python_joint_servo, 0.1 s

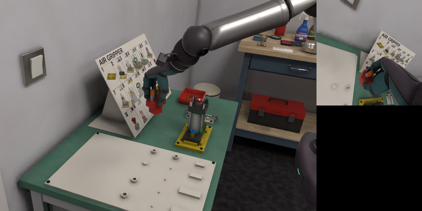R joints 18 27 47 91 -58 54 74, 604 102 184, 1 1 -100, 92 -39 1, 23, tips 16 27 124, 21 65 126, 5 65 125, -13 64 122, -28 61 109. Torso joints 634. Base. Camera 344 881 588, 27 -85 -46, -94 -33 6
arm.servo_j([0.315, 0.468, 0.819, 1.592, -1.020, 0.935, 1.298])
arm.gripper.move(0.023)
arm.move_thumb(0.016, 0.027, 0.124)
arm.move_index(0.021, 0.065, 0.126)
arm.move_middle(0.005, 0.065, 0.125)
arm.move_ring(-0.013, 0.064, 0.122)
arm.move_little(-0.028, 0.061, 0.109)
torso.move(0.634)
base.move(0.000, 0.000, 0.000)

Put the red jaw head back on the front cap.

arm.servo_j([0.549, 0.267, 0.910, 1.746, -0.814, 0.823, 1.074])
arm.gripper.move(0.008)
arm.move_thumb(0.017, 0.061, 0.110)
arm.move_index(0.020, 0.043, 0.118)
arm.move_middle(0.005, 0.056, 0.121)
arm.move_ring(-0.013, 0.058, 0.120)
arm.move_little(-0.027, 0.061, 0.109)
